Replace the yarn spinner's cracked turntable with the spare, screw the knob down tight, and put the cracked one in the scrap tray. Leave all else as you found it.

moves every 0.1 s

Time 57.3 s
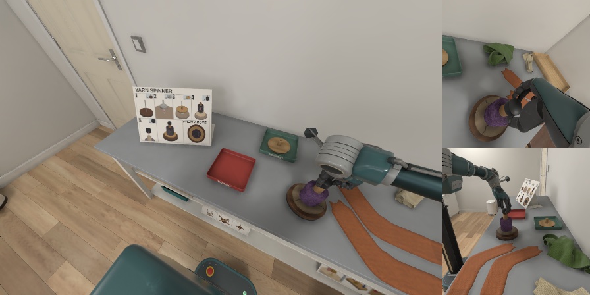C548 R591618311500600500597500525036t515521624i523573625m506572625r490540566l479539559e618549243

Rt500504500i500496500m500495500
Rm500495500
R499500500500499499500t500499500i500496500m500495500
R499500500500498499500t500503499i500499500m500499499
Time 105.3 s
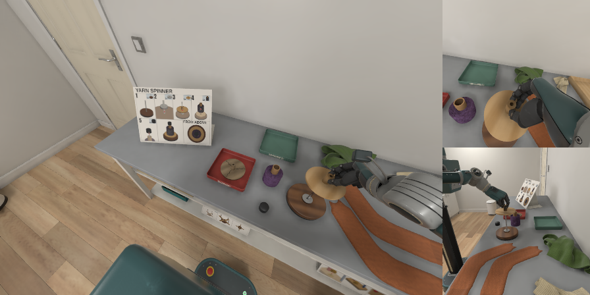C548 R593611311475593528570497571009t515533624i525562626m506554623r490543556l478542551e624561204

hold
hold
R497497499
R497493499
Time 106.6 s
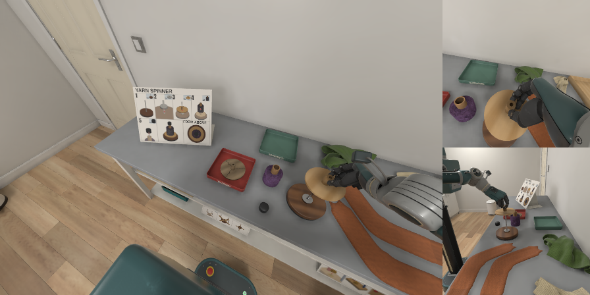C548 R592611310475593528570497571009t516533624i525561626m506552622r490543556l478542551e623561204

R498504499
hold
hold
hold
hold
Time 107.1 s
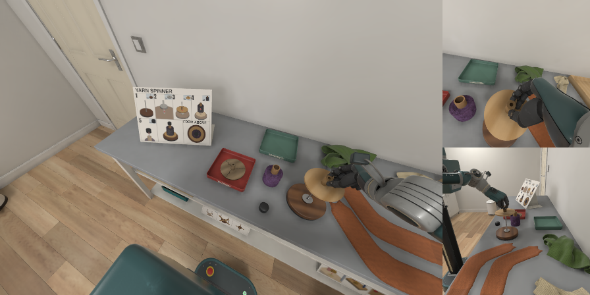C548 R592612309475593528570497571009t516533624i525561626m506552622r490543556l478542551e623562204

R499510499
R498522499
R498533499e500506504
R498538500
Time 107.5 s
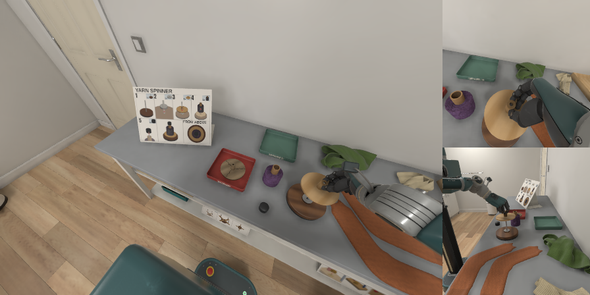C548 R592620309475593528570497571009t516533624i525562626m506552622r490543556l478542551e623563204

R498541499
R499541498
R499536498
R498530498
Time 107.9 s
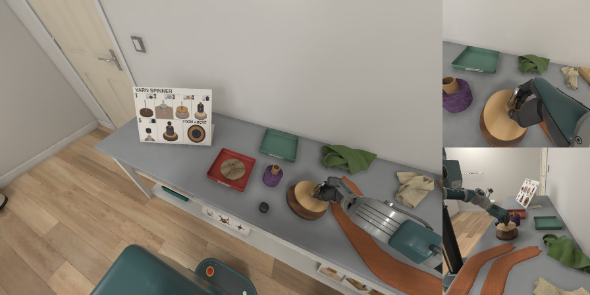C548 R592638309475593528570497571009t517533624i525562626m506552622r490543556l478542551e623568207

R498522499
R499515500
R499508499
R498503499
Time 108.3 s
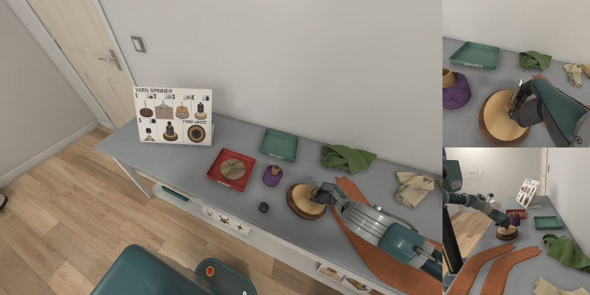C548 R592643309475593528570497571009t517533624i525562626m506552622r490543556l478542551e623571209

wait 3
Rt501506498i498493498
R498500500t500499500i500499500
R499500500500499499500i500501500m500501500
R499500500t500498500i500501500m500502500
R499500500500499500500t500498500i500502499m500503500
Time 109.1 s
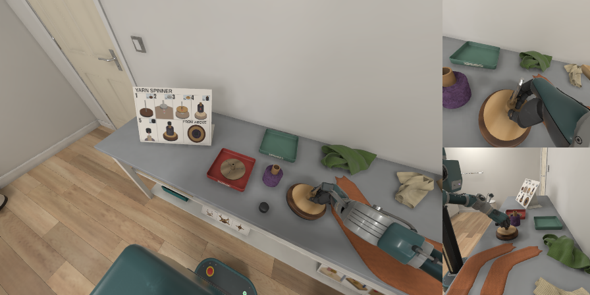C548 R592644309475593528569497572012t516531624i525564626m506553622r490543556l478542551e623571209

R498500500500499500500t500497500i500502499m500504500
Rt500492500i499507499m500512502r500498503l501498502
R499498499500499500500t499488500i499511500m500518503r500497504l501498503
R501490497t499484500i499514500m500520502r500498507l501498506
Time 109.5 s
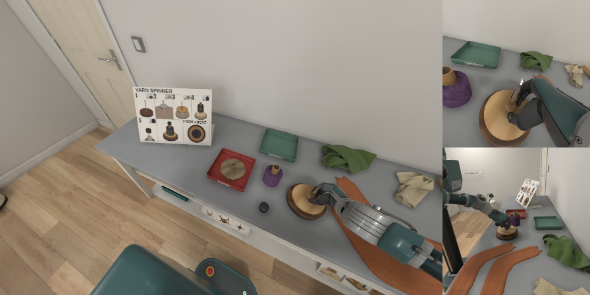C548 R592644310475593527569497573023t516526624i525568625m506561623r490542558l478541552e623571209

R504481494t499489500m500515501l500499505
R507467490r500500504l500499503
R507456488m500504500r500500502l500500502e498481476
R504447491r500500502l500500502e498480477
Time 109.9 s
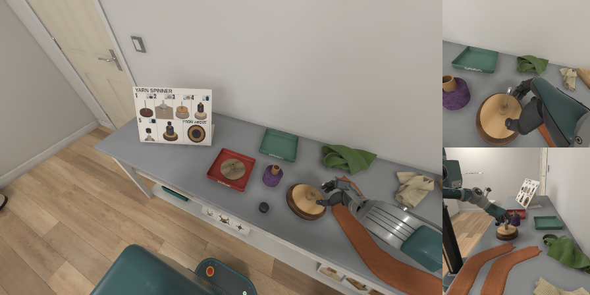C548 R595632306475593527569497573052t515513624i524580625m506579625r490540564l478539558e623566201

R497446499500498499500r500500502
R482462515496489496500
R466482530493480492500
R456500540492474490500e504496564
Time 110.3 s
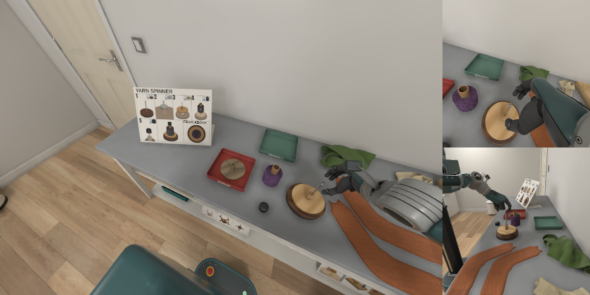C548 R591617309476594522561497579052t515513624i524580625m506580625r490540566l478539559e624562208

R452508541493473489500e499495568
R452511540494473488500
R452511539495473487500
R456510536497474487500
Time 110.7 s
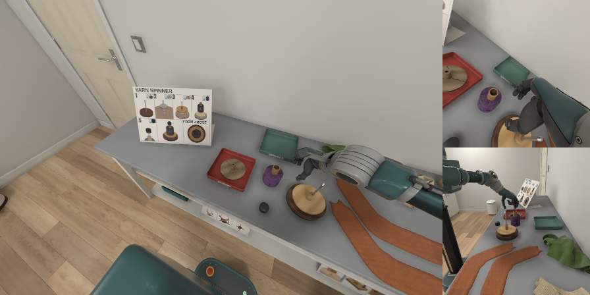C548 R573620325487599505527499596052t515513624i524580625m506580625r490540566l478539559e621560236

R461509530498477489500e483498550
R473510520500485493500e487498533
R484511512501493497500e491501520
R493507504e496504508
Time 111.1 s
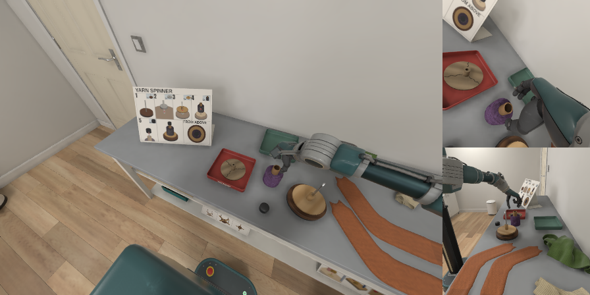C548 R560625335500600500499500600052t515513624i524580625m506580625r490540566l478539559e616560251

R498502501e498503502
Re500501500
hold
hold
